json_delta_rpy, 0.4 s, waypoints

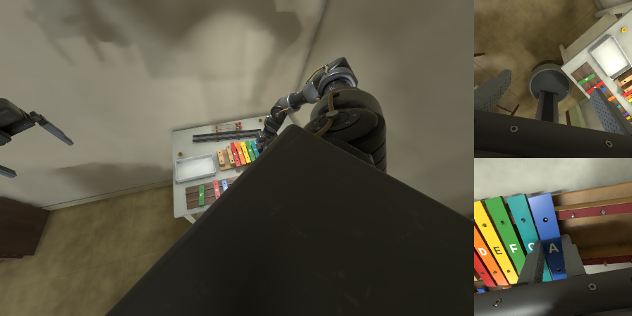R 358 -565 61, 13 18 -98, -56 -80 -22, 24. L 590 102 503, 0 0 -100, 0 -100 0, 110. Base. Head -49 57. Camera 96 -53 817, 36 -41 -84, -75 -66 0

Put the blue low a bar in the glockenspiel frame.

{"right": {"position": {"x": 0.3, "y": -0.5, "z": -0.8}, "grip": 0.33}, "left": {"position": {"x": -0.1, "y": 0.3, "z": 0.0}}, "head": {"pan": 0.1, "tilt": 0.0}}
